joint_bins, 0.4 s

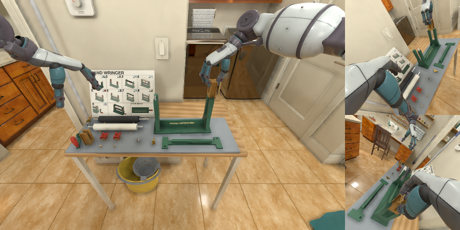R joints 133 44 -105 71 135 -75 -67, 822 -246 301, -1 -1 -100, 3 100 -1, 19, tips 21 38 152, 34 78 155, 10 78 154. L joints -9 119 39 111 108 -44 7, 697 299 332, 0 0 -100, -84 54 0, 119, tips 21 14 152, 30 -130 154, 6 -130 154. Torso joints 439. Base. Head -4 38. Camera 222 -7 587, 79 -6 -62, -8 -100 0

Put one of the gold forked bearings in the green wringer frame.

120 130 130 131 124 134 126 11 129 128 128 128 128 128 128 128 128 128 128 128 128 128 128 128 255 128 128 128 128 128 128 128 128 128 128 128 128 128 128 128
